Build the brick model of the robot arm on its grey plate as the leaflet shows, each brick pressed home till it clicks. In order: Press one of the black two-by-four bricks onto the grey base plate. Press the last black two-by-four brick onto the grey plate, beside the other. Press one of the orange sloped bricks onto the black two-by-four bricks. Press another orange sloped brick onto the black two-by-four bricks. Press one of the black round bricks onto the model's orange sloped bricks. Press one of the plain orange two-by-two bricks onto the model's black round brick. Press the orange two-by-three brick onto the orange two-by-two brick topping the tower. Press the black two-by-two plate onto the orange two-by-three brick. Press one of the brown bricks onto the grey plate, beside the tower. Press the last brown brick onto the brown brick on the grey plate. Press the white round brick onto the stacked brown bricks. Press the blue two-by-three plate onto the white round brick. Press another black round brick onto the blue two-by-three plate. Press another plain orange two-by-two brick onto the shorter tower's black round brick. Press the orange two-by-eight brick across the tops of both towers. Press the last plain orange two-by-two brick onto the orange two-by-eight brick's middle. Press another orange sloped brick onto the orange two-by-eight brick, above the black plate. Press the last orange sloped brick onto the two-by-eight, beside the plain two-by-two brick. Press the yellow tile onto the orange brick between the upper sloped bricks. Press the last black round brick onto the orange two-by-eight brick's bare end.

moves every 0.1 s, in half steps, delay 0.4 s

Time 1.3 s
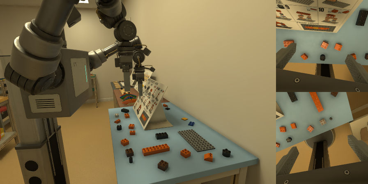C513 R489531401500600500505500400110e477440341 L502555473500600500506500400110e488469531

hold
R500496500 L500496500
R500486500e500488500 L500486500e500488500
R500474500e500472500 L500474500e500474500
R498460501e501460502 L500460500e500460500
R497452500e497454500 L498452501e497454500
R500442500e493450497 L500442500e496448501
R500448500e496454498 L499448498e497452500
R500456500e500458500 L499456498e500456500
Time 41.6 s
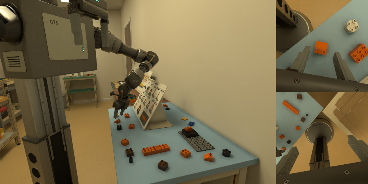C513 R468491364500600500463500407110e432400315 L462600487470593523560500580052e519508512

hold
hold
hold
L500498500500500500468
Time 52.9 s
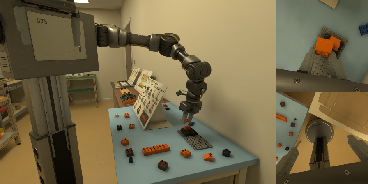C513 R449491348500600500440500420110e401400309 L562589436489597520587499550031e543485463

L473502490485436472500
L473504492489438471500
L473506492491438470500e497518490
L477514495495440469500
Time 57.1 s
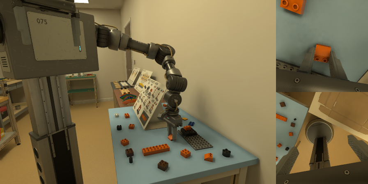C513 R449491348500600500440500420110e401400310 L542608430500600500461500592031e540498477

L508426501501464502500e508458519
L516424506501446502500e506460523
L526432506500436500500e505464524
L534444510500436500500e502472520
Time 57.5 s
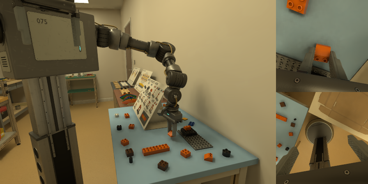C513 R449491348500600500440500420110e401400310 L542600430501600500459500591031e541495479

L544458513500434500500e502478516
L552468515500434500500
L556486517500434500500
L558500516500436500500
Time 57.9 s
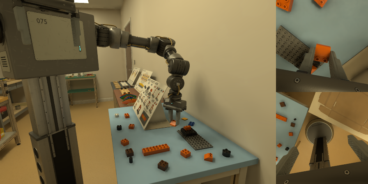C513 R449491348500600500440500420110e401400309 L545587431500600500433500574031e542487483

L560514516500436500500
L562522515500438500500
L551532510500446500500
L535538507502456499500
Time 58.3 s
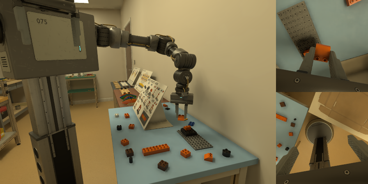C513 R449491348500600500440500420110e401400310 L555581434500600500407500536031e542484486

L517534503500470497500
L506526501499482498500
L500514500500492500500
L500504500
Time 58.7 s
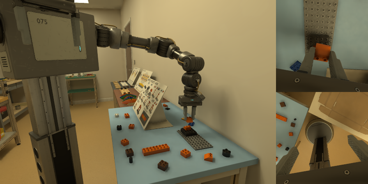C513 R449491348500600500440500420110e401400310 L567585437499600500400499494031e542487484

hold
hold
hold
L500514497
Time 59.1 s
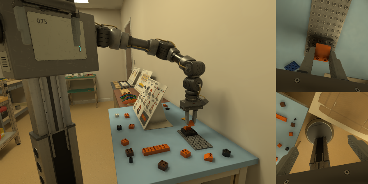C513 R449491348500600500440500420110e401400310 L569591438500600500402500479031e541491482

L501528494
L501538494502500499500
L500536497
L500528500
L498516501500500500500
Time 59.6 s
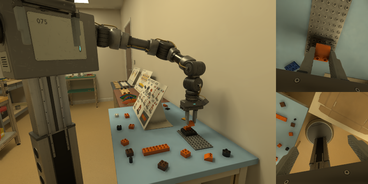C513 R449491348500600500440500420110e401400310 L569591437500600500402500479031e541492482

L498508504
L499504506
L501504504
L500508503
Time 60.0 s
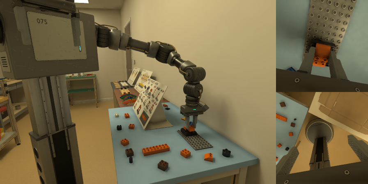C513 R449491348500600500440500420110e401400310 L570598437500600501402500479031e540496478

L500512500
L500516500
L500522500
L500526500
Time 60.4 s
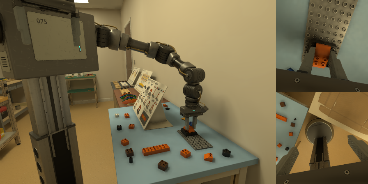C513 R449491348500600500440500420110e401400310 L569599437500600501402500479031e540496478

hold
hold
L498520501
L498514501
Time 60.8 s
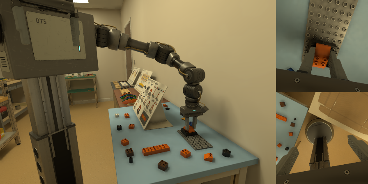C513 R448491348500600500440500420110e401400309 L569600437500600501402500479031e540497478

L498512501
L500510500
hold
hold
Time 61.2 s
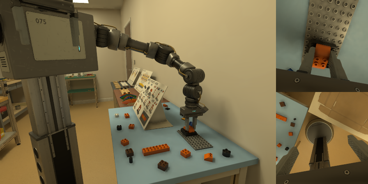C513 R448491348500600500440500420110e401400309 L569600437500600501402501479031e540497478

L500502500
L500496500e503490500
L500494500497500500500
L498492501496500498500
L497498502
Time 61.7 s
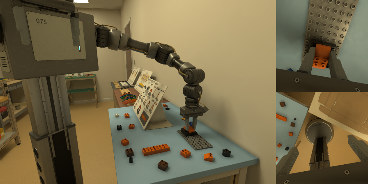C513 R448491348500600500440500420110e401400310 L569600437500600501402501479031e540497478

L498502501
L500506500
L500508500
L500510500
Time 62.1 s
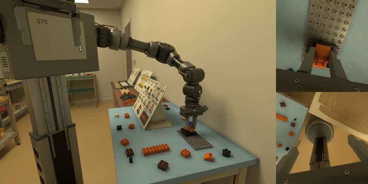C513 R449491348500600500440500420110e401400310 L569599437501600500402501479031e540496479

L500510500
L500514500
L500518500
L500518500
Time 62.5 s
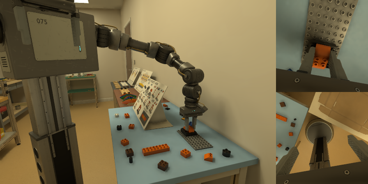C513 R449491348500600500440500420110e401400310 L569600437501600500402501479031e540496479

hold
L500510500
L500506500
L500504500
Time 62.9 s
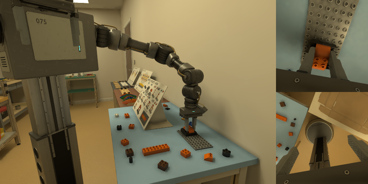C513 R448491348500600500440500420110e401400310 L569601437501600499402501479031e540497479

L500502500
hold
hold
L500502500500500500513
hold
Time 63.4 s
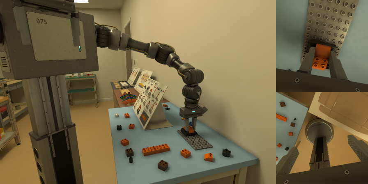C513 R449491348500600500440500420110e401400310 L569601437501600499402501479031e540497479

hold
hold
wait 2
L500492500
L500482500498500501500
